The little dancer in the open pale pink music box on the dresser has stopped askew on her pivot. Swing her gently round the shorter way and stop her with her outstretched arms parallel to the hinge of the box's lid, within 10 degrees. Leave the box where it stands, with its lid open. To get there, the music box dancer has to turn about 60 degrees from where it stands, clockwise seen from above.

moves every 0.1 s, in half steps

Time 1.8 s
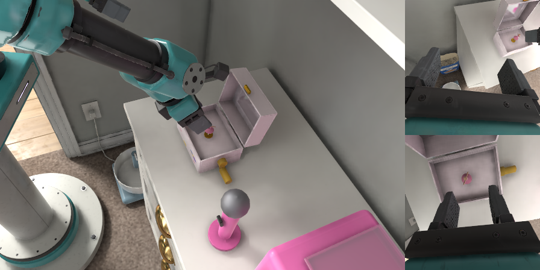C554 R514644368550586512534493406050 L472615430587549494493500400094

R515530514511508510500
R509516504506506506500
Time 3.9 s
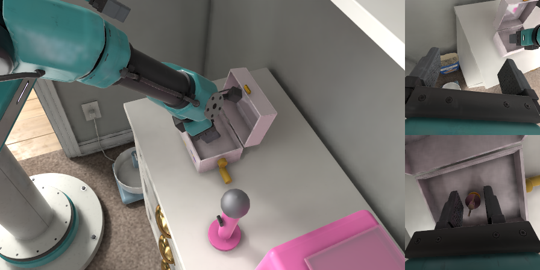C554 R521662374546588514530500405036 L472615430587549494493500400094

R500500500500500500497
hold
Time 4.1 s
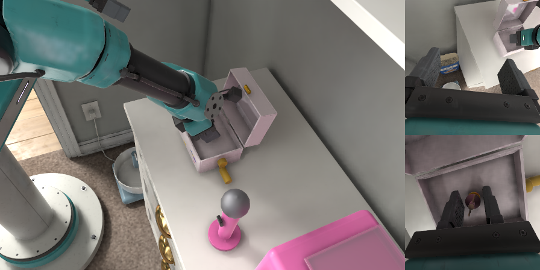C554 R521662374546588514530500405033 L472615430587549494493500400094

R500500500500500500497
hold
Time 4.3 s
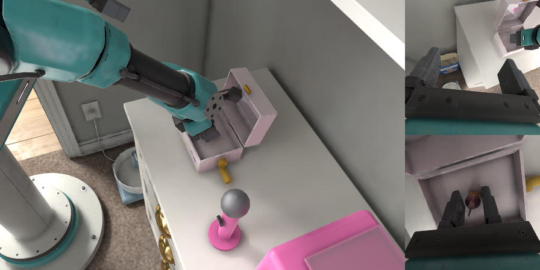C554 R521662374546588514530500405030 L472615430587549494493500400094

R500500500500500500497
hold
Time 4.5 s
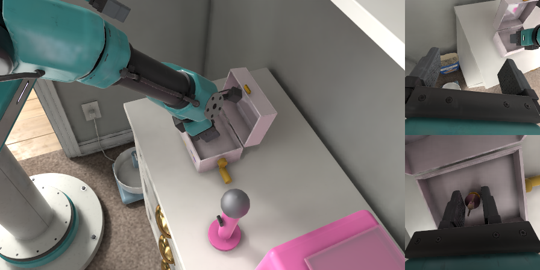C554 R521662374546588514530500405029 L472615430587549494493500400094

hold
hold
R500500500500504500500
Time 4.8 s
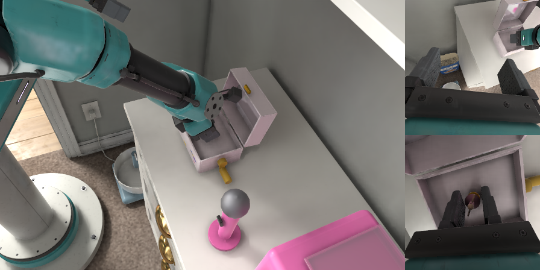C554 R521662374546588514530500405029 L472615430587549494493500400094

R500500500500512500500
R500500500500522500500
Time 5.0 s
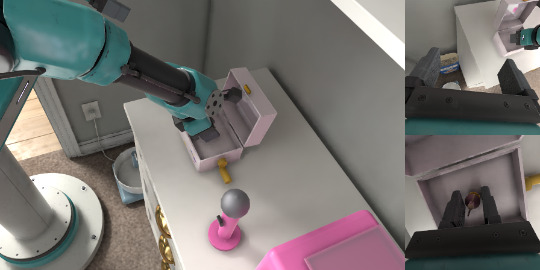C554 R521662374546588513526500404029 L472615430587549494493500400094

R500500500500530500500
R500500500500534500500
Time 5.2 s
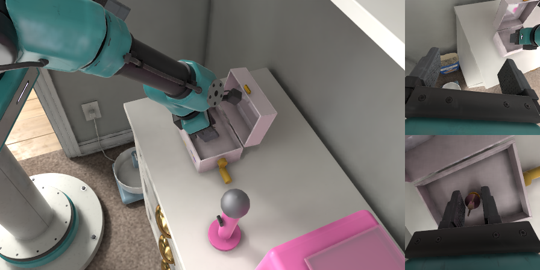C554 R521662374547588509519500402029 L472615430587549494493500400094

R500500500500536500500
R500500500500536500500
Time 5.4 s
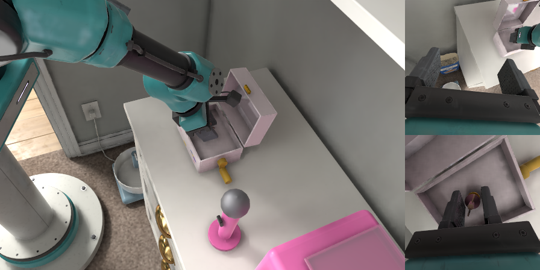C554 R521662374548588503505500400029 L472615430587549494493500400094

R500500500500536500500
R500500500500536500500
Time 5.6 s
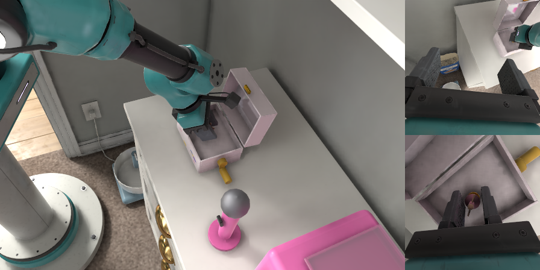C554 R521662373548588496492500400029 L472615430587549494493500400094

R500500500500536500500
R500500500500536500500
